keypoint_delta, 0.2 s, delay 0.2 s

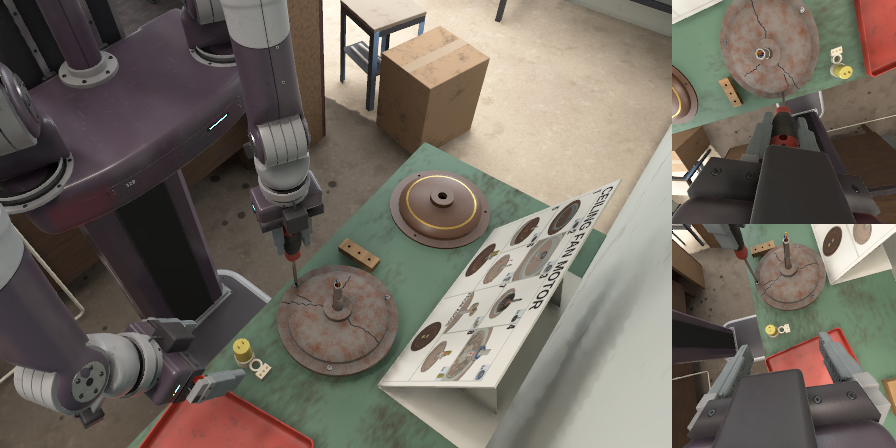R -174 659 274, 39 82 42, 73 0 -68, 94. L -72 664 467, 0 100 1, -92 0 -40, 33. Base. Camera 865, 0 80 60, 100 0 0

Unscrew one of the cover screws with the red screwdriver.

R500500500 L503501505529499480474499513 B500500500
